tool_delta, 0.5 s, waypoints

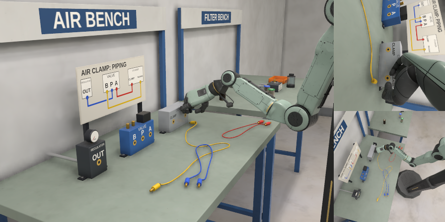R 109 437 1571, -22 73 64, -96 -6 -27, 13, tips 23 34 129, 23 79 131, 7 52 89, -14 48 80. Base. Camera 500, -1 26 96, 100 2 0

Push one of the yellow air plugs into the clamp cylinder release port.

R509499524478485480500t500500500i500500500m500500500r500500500 B500500500
